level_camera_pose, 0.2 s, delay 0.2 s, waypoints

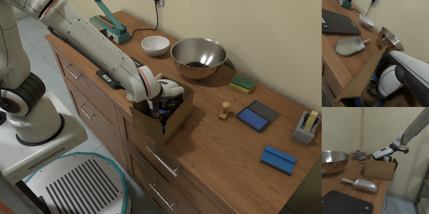R 8 648 621, 9 100 2, 45 -6 89, 43, tips 21 34 177, 33 99 178, 9 99 178, -14 57 93, -30 55 84. Camera 681, 0 71 71, 100 0 0
R502662405509600502545494589043t500500500i500500500m500500500r500500500l500500500

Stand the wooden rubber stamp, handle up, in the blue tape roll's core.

R502654405509600502545494589043
